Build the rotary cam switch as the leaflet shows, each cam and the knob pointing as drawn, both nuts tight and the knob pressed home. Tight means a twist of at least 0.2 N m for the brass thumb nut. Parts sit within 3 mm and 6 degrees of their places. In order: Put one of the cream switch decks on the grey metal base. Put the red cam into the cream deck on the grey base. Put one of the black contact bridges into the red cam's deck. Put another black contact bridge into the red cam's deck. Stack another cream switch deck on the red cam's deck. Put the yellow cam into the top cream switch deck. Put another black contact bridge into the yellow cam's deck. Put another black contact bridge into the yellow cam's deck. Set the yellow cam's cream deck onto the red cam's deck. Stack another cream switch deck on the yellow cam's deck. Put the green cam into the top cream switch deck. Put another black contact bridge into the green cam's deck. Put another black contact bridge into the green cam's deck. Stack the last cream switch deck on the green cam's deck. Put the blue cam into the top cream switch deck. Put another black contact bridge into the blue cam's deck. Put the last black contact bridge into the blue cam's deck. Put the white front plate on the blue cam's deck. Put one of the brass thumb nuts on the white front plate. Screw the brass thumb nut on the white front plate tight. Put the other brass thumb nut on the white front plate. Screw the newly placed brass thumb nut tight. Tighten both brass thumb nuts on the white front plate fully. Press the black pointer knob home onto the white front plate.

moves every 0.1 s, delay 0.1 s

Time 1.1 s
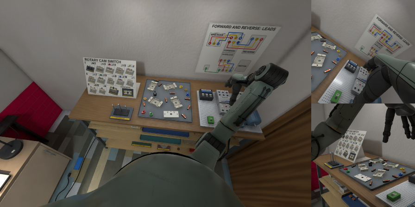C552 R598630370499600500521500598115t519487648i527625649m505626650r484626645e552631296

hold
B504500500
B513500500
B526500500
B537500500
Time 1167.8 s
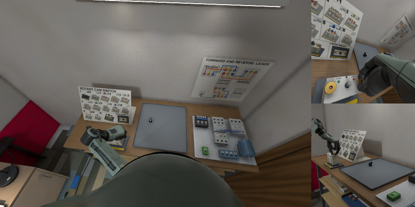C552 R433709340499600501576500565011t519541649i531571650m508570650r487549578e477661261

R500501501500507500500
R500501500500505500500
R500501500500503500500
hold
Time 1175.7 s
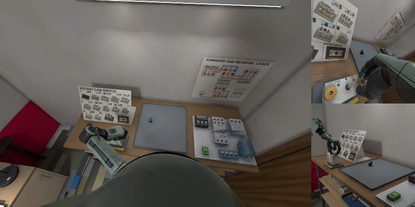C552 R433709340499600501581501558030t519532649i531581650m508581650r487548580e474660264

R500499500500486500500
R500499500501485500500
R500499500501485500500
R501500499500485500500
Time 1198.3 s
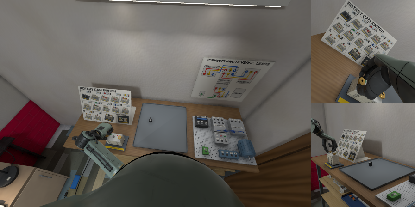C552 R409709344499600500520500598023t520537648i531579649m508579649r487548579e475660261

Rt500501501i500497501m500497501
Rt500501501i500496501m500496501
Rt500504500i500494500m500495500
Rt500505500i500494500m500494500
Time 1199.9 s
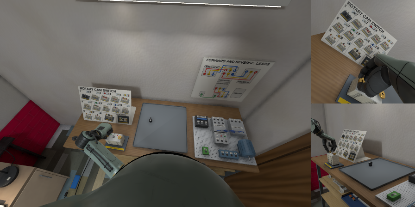C552 R409709344499600500520500598010t520542648i531571649m508572649r487550570e475660261

R501499500t500515495i499492497m499493497r500501498
R501499500500501500500t500513496i499493498r500502499
R500499500500504500500t500512497i498494498m499494498
R500499500500506500500t500511497m500495498
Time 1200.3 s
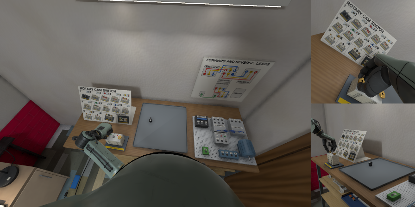C552 R410709344499600500522500598010t520542648i531571650m508571649r487552568e475660261

R500499500500507500500t500510497i499494498
R501499500500507500500t500509497i499495498m500496498
R500499500500507500500t500508497i499496498
R500499500500505500500t500507498i499497499m500497499
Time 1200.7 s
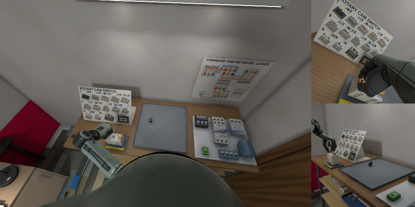C552 R409709344499600500534500594010t519542648i531570650m508571649r487552568e472659263

Rt501508498i499496499
Rt502507498i499497499
Rt502508498
Rt502507498
R501499500500502500500m500497499
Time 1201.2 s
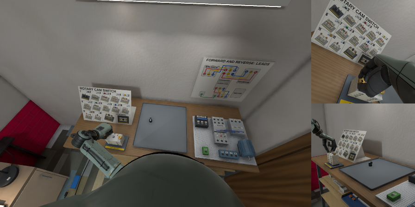C552 R409709344499600500535500594011t519541648i530571650m508572650r487552568e472659263

R501499500500506500500i500497499
R500499500500509500500
R500499500500509500500
R500499500500507500500
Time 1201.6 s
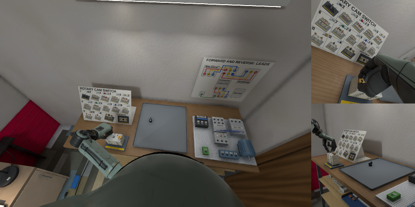C552 R410709344498600500545500589010t519542648i531570649m508571650r487552568e469658264

Rt502508498i499496499m500497499
hold
hold
R501500500500504500500t502506498
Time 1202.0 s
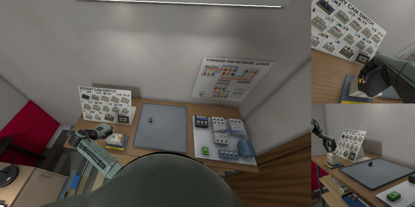C552 R409709344499600501548500588010t519542648i531570650m508572650r487552568e468658265

R501500500500508500500
R500500500500509500500
R500500500500510500500t503507498
R501500500499509500500t503508498m500496498
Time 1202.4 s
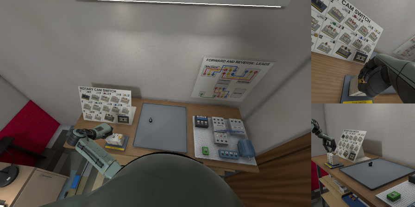C552 R409709344498600501559500581010t518542648i531570649m508571650r487552568e465656267

R501499500499508499500t504510498i499496499m500495498
R501500500500505499500t504511497
Rm499495498
Rt505509497
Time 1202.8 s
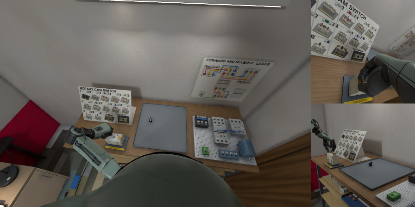C552 R410709344499600501565500576009t518542648i531569650m509571650r487552568e463655268

Rt505508498i499497499m499496498
R501500500500501500500t505506498
R501500500500504500500m500497499
R501499500500507500500t504507498
R501499500500509500500t504509498
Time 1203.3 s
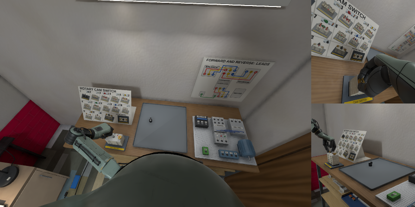C552 R410709344499600501567500575010t519542648i531569650m508571649r487552568e462655268

R501500500500511500500t505511497i499496499m500495498
R501500500499510500500
R501499500499509500500t506510498
Rt506509498i499497499
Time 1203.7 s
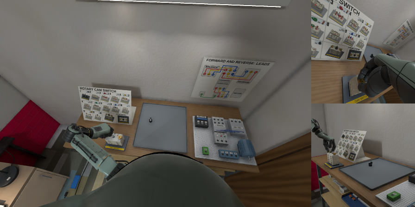C552 R409709344499600501576500565010t518542648i531569650m508572650r487552568e459653271

Rm500495498
Rt506507498i499498499m500496498
Rt506506499i499499500
R502500500500501500500t505504499m500497499r500499501
R502500500500504500500r500499502
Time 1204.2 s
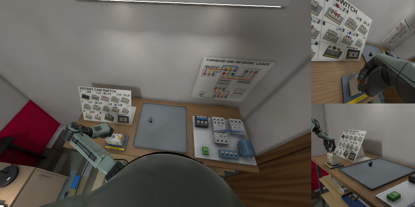C552 R409709344499600501579501561011t519541648i531569650m508572650r487552568e458652272

R501500499500507500500
R501500499500508500500t500505499i499500500r500499502
R502500499500508500500
hold
